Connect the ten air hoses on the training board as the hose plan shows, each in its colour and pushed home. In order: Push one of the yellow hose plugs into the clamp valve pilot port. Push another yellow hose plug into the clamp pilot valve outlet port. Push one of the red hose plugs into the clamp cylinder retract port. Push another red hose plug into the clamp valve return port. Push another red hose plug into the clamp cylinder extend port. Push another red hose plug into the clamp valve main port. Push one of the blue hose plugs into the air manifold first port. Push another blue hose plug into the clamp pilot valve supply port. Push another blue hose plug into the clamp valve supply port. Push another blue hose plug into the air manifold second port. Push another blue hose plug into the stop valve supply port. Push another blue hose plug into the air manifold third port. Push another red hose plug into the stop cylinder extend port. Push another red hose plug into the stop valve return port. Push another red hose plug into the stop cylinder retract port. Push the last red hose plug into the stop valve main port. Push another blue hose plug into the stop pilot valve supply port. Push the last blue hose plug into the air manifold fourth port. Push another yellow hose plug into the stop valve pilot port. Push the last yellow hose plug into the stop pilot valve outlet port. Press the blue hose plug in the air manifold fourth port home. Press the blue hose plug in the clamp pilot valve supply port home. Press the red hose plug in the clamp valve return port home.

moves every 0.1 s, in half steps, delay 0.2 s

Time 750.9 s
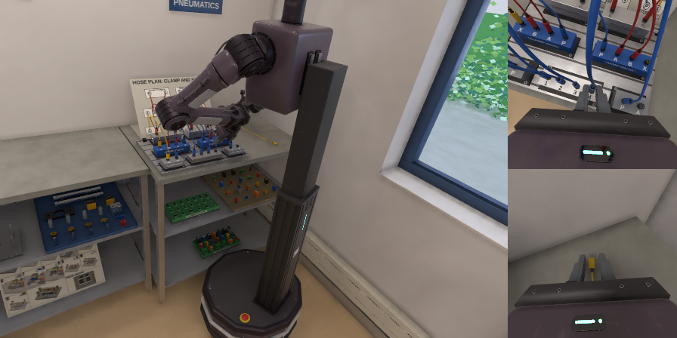C531 R494684725478558579596500527025e567611630 L478670586457582538566500575012e446603498

L500508497
L503510497
L503510497
L500510497
L500508497
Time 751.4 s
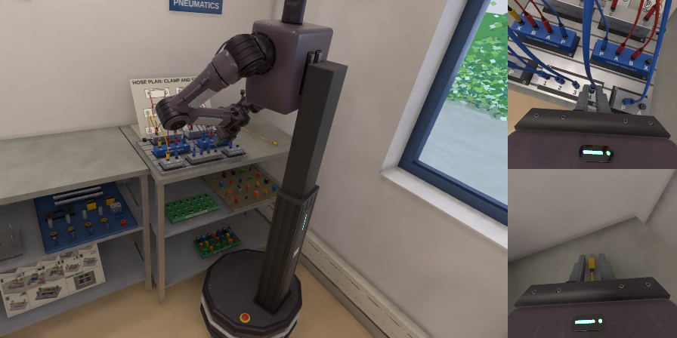C531 R494684725478558579596500527025e567611630 L478671586457582538566500575012e446603499

L500508497
L500506497
L502506496
L502506496
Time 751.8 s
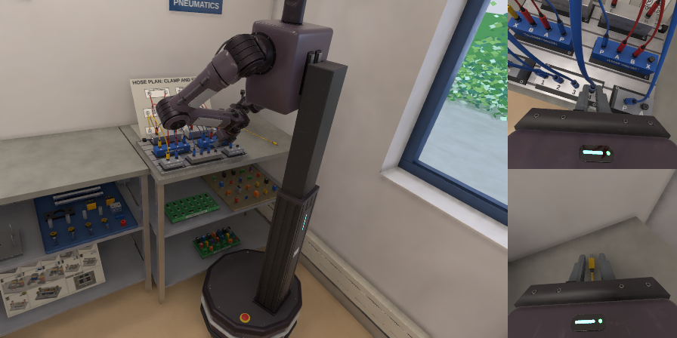C531 R494684725478558579596500527025e567611630 L478673586457582538566500575012e446603499

L500506497
L501504499
L501506499
L501506499
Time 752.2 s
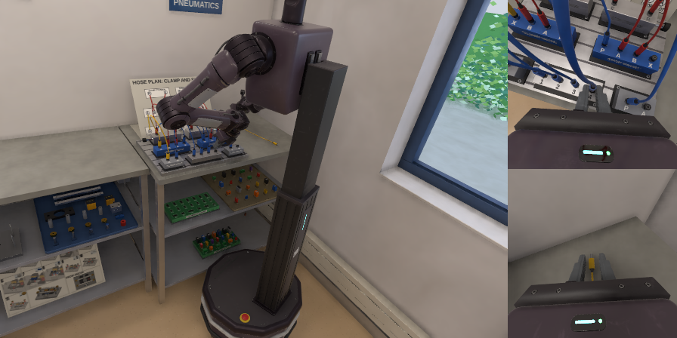C531 R494684725478558579596500527025e567611630 L478675586456582538566500575012e446603500

L501506499
L501508499
L500510497
L500510497
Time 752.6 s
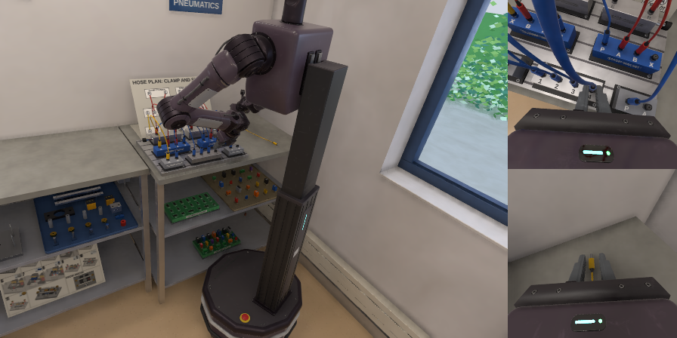C531 R494684725478558579596500527025e567611630 L478676587456582538566500576012e446604500

L500510497
L500498497500500500500
hold
hold
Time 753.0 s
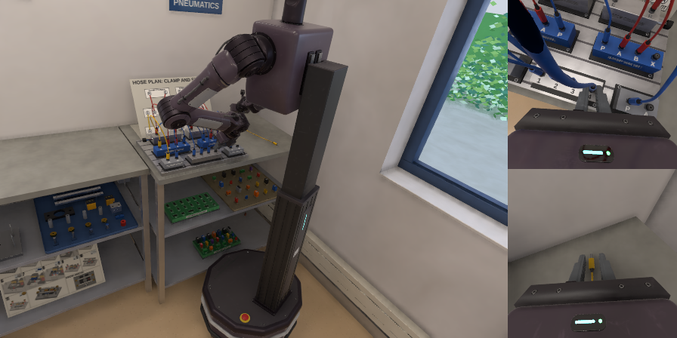C531 R494684725478558579596500527025e567611630 L478677586456581538565500576012e446603501

hold
hold
hold
L501498499
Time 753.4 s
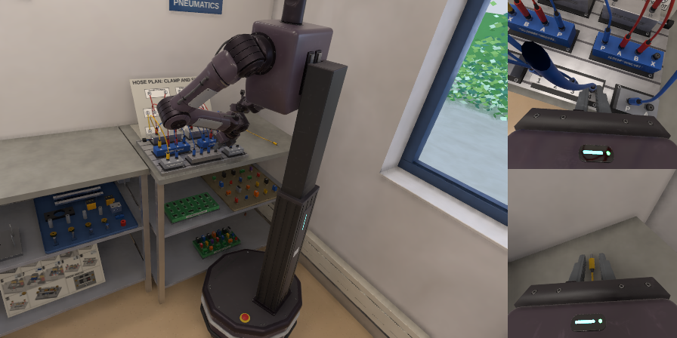C531 R494684725478558579596500527025e567611630 L478677587456582538566500576012e446604500

L501504499
L501510499
L500516497
L499518499
L499518499
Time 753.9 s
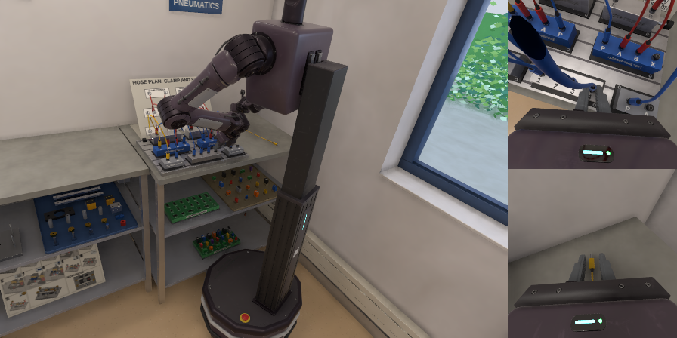C531 R494684725478558579596500527025e567611630 L478677586456581538565500576012e446603502

L499516499
L499520499
L499522499
hold
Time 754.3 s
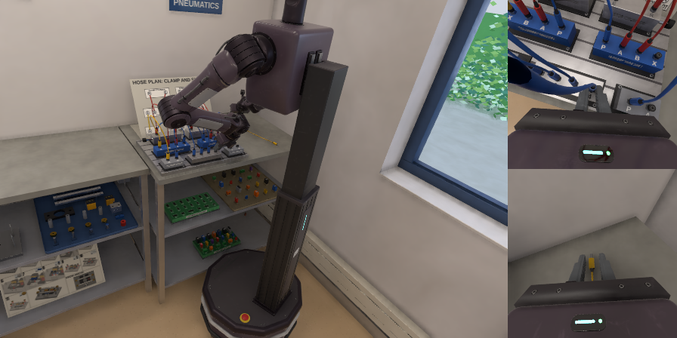C531 R494684725478558579596500527025e566611630 L478678586455581538565500576012e446603502

hold
L499524499
hold
L499522499
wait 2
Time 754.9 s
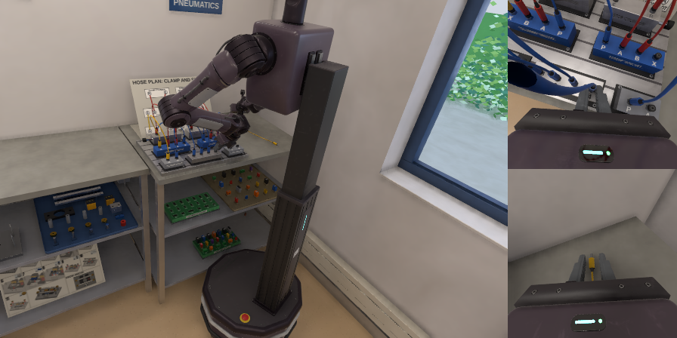C531 R494684725478558579596500527025e566611630 L478678587455580539565500576012e446603503

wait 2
L499508499499500499500
L499514499497502497500
L499512499
L500508497
hold
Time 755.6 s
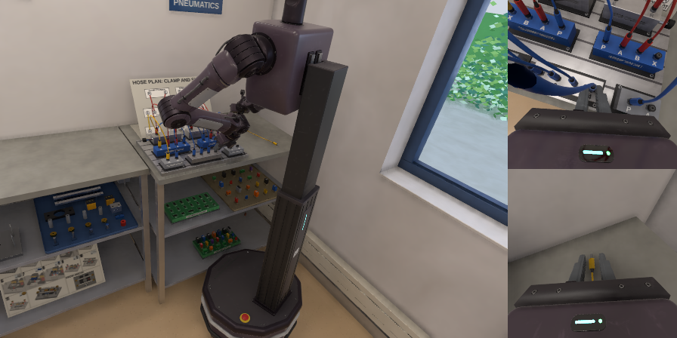C531 R494684725478558579596500527025e566611630 L478678587455581538565500576012e446603502

hold
hold
L500504497
L500502497
hold
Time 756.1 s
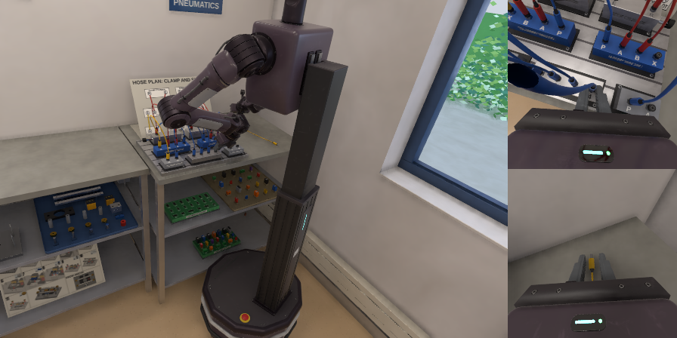C531 R494684725478558579596500527025e567611630 L478678587456581538565500576012e446603502

hold
L500500497
L500498497
hold
hold
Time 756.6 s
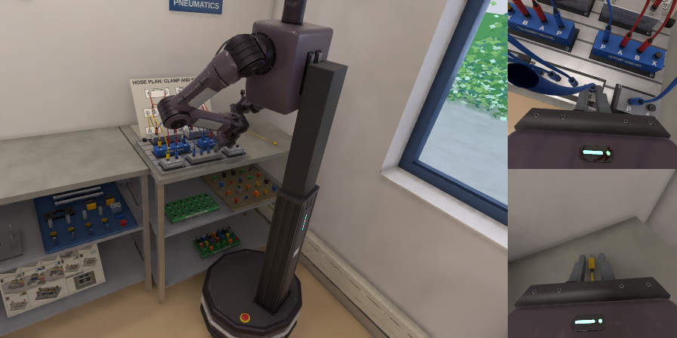C531 R494684725478558579596500527025e567611630 L478678587456581538566500576012e446603501

L501498499
L501496499
hold
hold
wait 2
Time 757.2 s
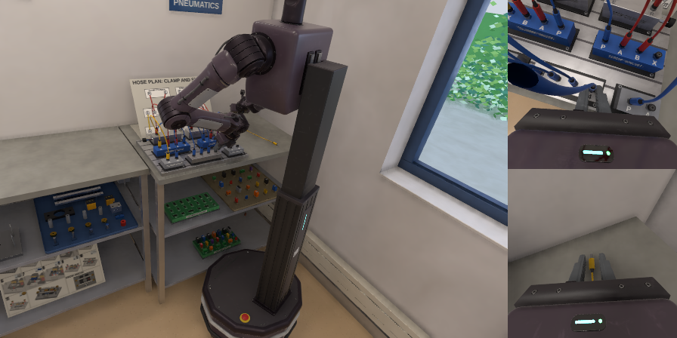C531 R494684725478558579596500527025e567611630 L478678587456582538566500576012e447604501

L503494500
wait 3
L503492500
hold
hold
L501492499
hold
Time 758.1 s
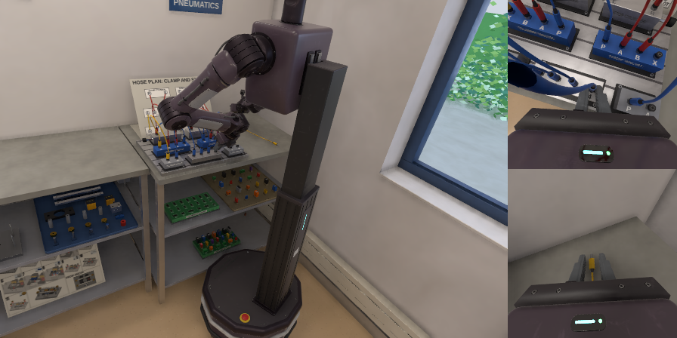C531 R494684725478558579596500527025e567611630 L478678587457582537565500576012e447604501

hold
L501490499
L501488499
hold
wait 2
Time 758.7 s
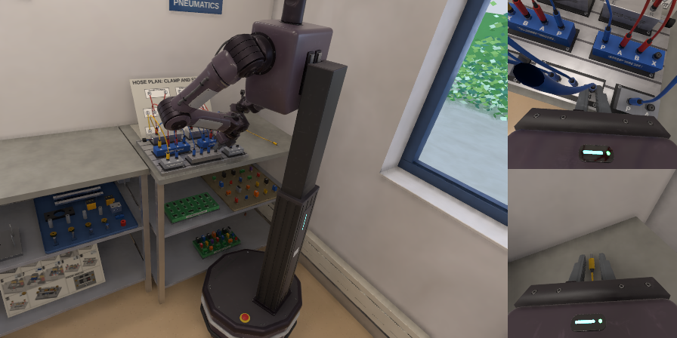C531 R494684725478558579596500527025e567611630 L478677587457582537566500576012e447604500

hold
hold
L501496499
hold
L501498499
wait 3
L501500499
hold
hold
L501502499
L501504499
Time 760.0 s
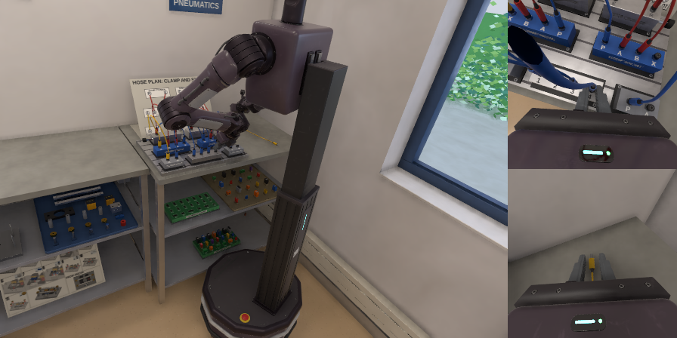C531 R494684725478558579596500527025e567611630 L478677587456582538565500576012e447604501

hold
hold
L501506499
L501508499
hold
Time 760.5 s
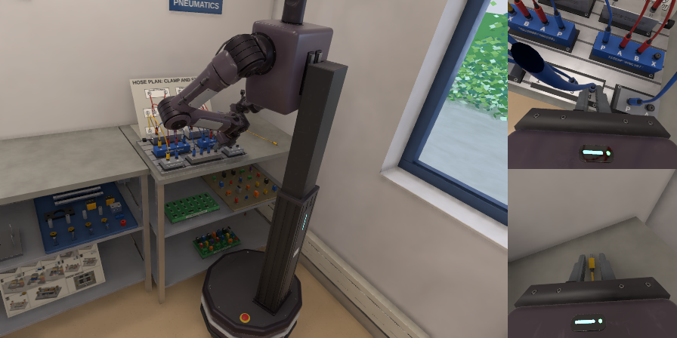C531 R494684725478558579596500527025e567611630 L478677587456581538565500576012e447604501

hold
L501510499
L501512499
hold
hold
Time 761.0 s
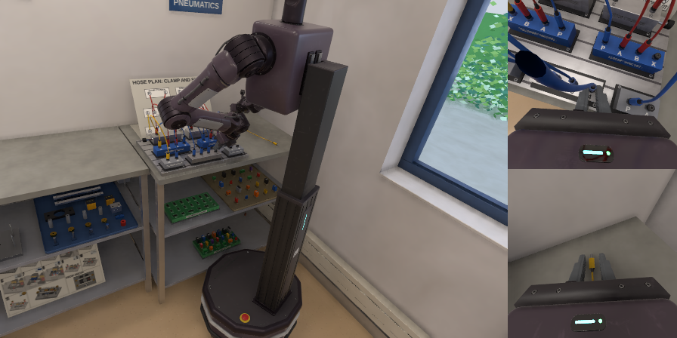C531 R494684725478558579596500527025e567611630 L478678587456581538565500576012e447604502

hold
hold
L501510499
L501512499
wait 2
L501510499
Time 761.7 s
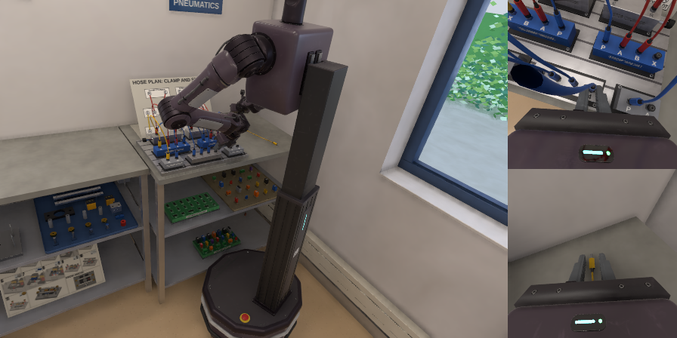C531 R494684725478558579596500527025e567611630 L478678587456581538565500576012e447604502

hold
hold
L501512499
L501514499
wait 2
L500518497
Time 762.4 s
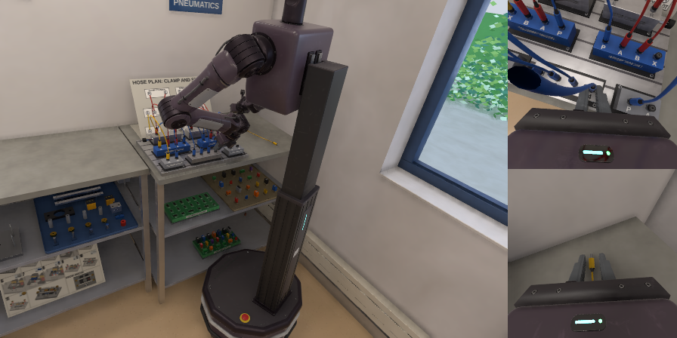C531 R494684725478558579596500527025e567611630 L478678587455581538565500576012e447604502

L502520496
hold
hold
L499516496
L499510496
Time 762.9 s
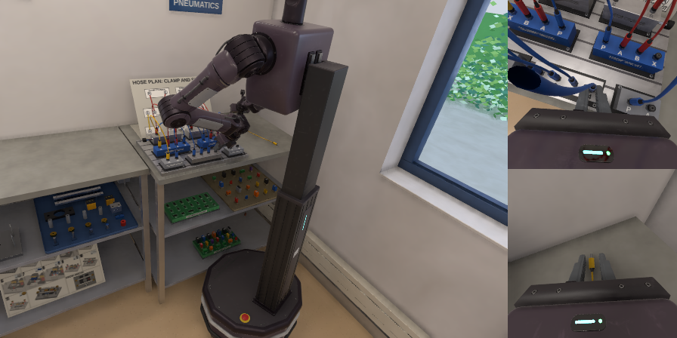C531 R494684725478558579596500527025e566611630 L478678587455580539565500576012e446603503

L499504496
L499500496
hold
hold
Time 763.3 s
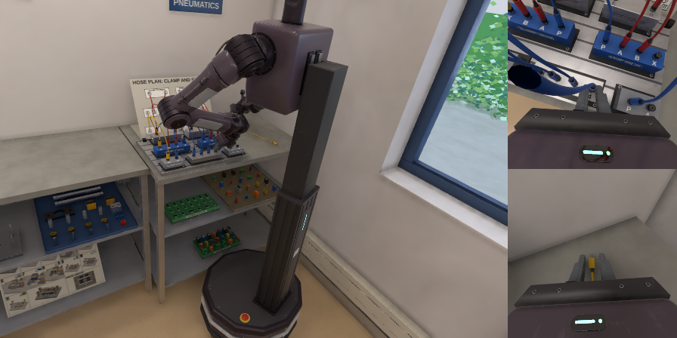C531 R494684725478558579596500527025e567611630 L478678587456581538565500576012e446604501

L499498496
hold
L500496494
hold
hold
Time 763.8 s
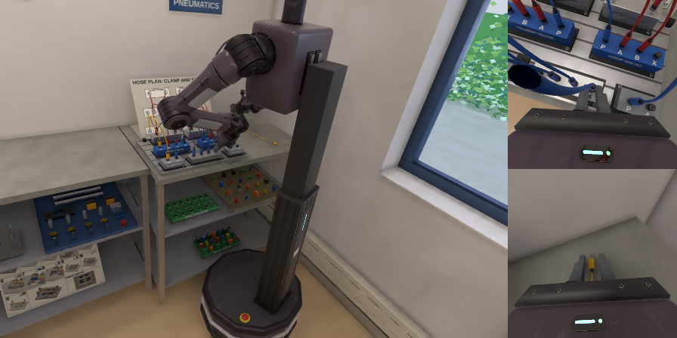C531 R494684725478558579596500527025e567611630 L478678587457582538566500575012e447604501

hold
L502496496
hold
hold
L500494497
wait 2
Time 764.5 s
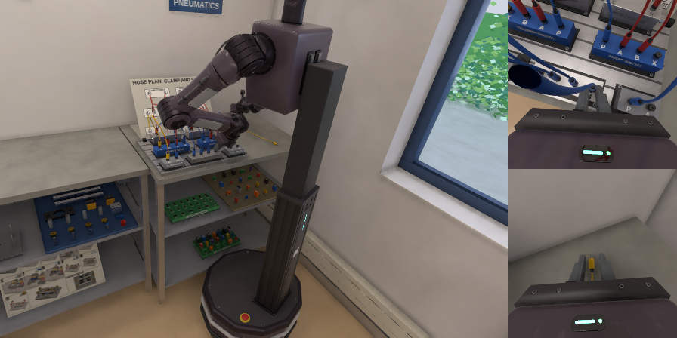C531 R494684725478558579596500527025e567611630 L478678587457582538566500575012e446604501

L502492496
hold
L502492496
hold
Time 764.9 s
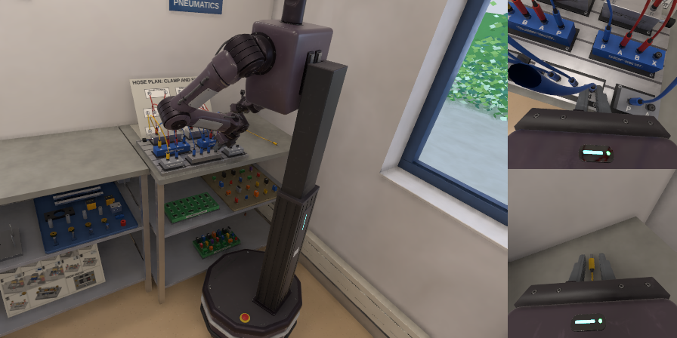C531 R494684725478558579596500527025e567611630 L478678587457582538566500575012e447604500

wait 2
L502496496
L502500496
L500504497
L500506497
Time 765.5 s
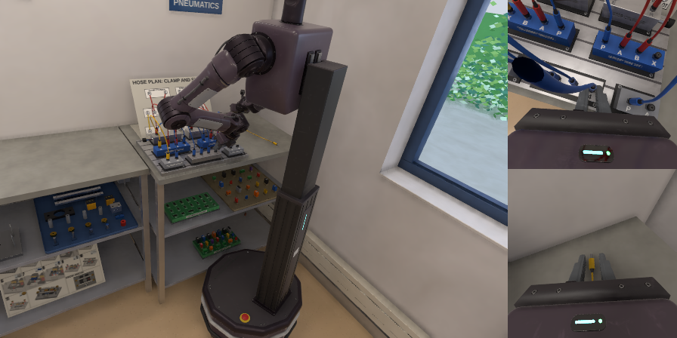C531 R494684725478558579596500527025e567611630 L478678587457582538566500576012e447604500

L500508497
L499512496
L499514496
L499516496
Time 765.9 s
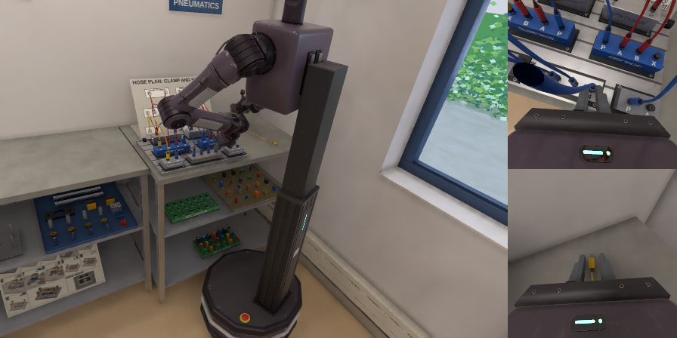C531 R494684725478558579596500527025e567611630 L478678587456581538565500576012e446603501

L499518496
L499520496
L499524496
L499500499499500499500
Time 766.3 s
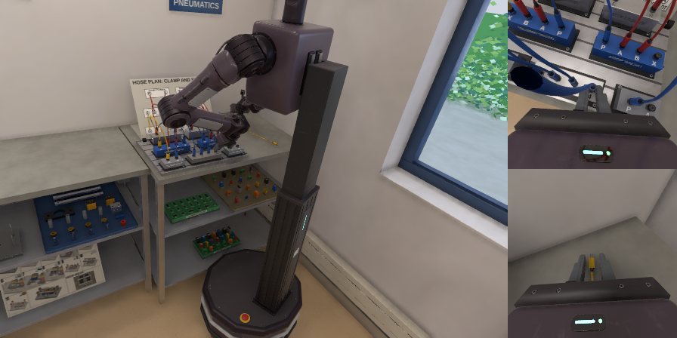C531 R494684725478558579596500527025e566611630 L478678587455581539565499576012e446603502

hold
L500500497499500499500
hold
hold
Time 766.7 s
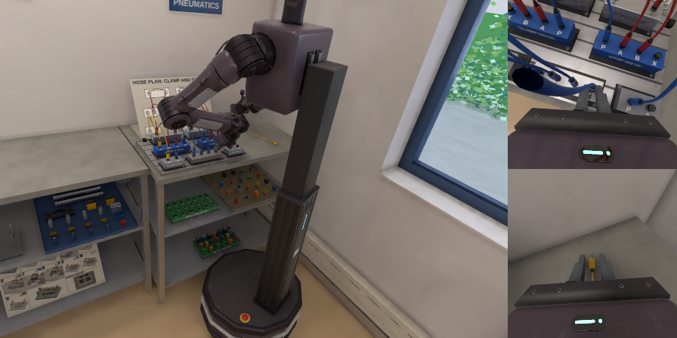C531 R494685726478558579596500527025e566611630 L478678587456581538565500576012e447604501

hold
L500500497499500499515
L499500496499500499510
hold
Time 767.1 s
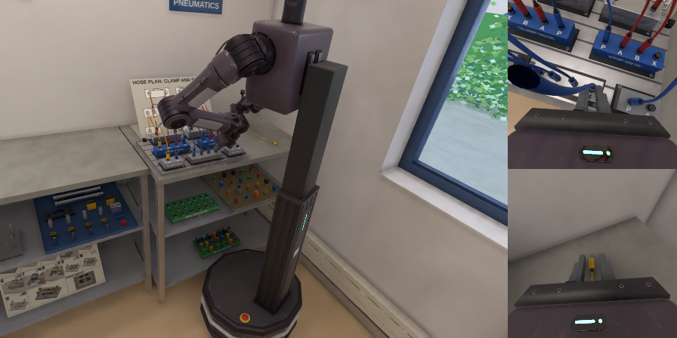C531 R494684725478558579596500527025e567611630 L478678587456581538565500576012e446604501

hold
L500500497
hold
hold
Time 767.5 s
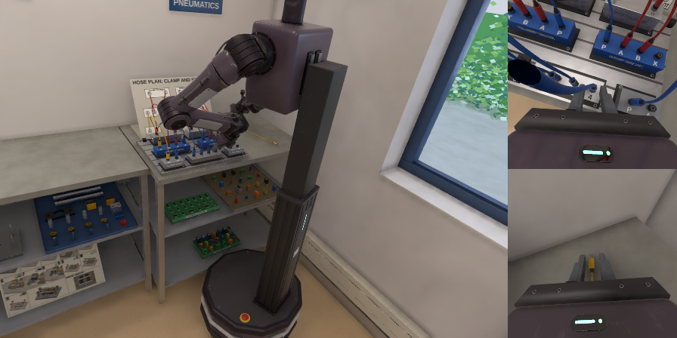C531 R494684725478558579596500527025e567611630 L478678586456582538565500576025e447604500

hold
L504494496
L507482490
L513468485
L519454480
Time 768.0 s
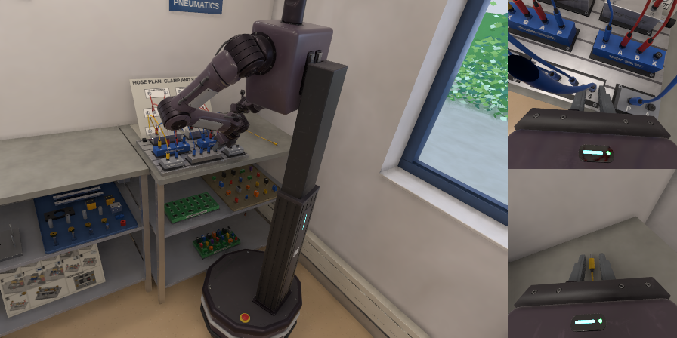C531 R494684725478558579596500527025e567611630 L479677586456582538565500576022e447604500

L529444484503504500500
L541442500506514497500
L550444519509522495500
L552448536510526493500
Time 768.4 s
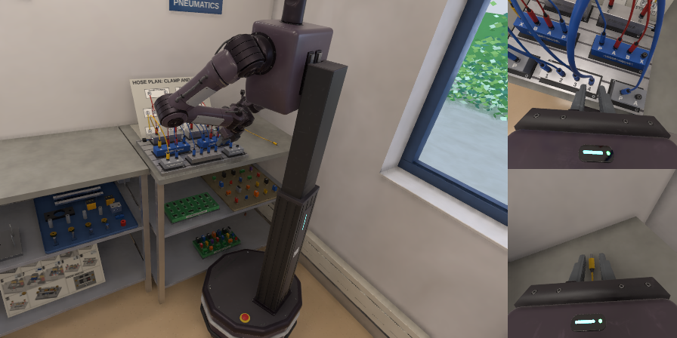C531 R494684725478558579596500527025e567611630 L484667583458581540567498574022e444602500

L553452546512530492518
R500500500 L549456547513530491500
R499500501 L540456550514530492500
R496500501 L532458550514530492500e521520484
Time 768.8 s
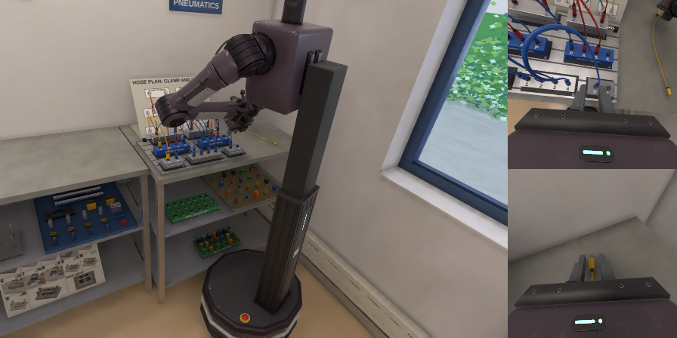C531 R494684726478558579596500527025e567611630 L495656592472580554581489558022e445602501

R494500503 L525460553514530492500
R496500504 L513464559514532492500
R497502503 L500468565510532496500e532526506
R499504501 L484476566501530504500
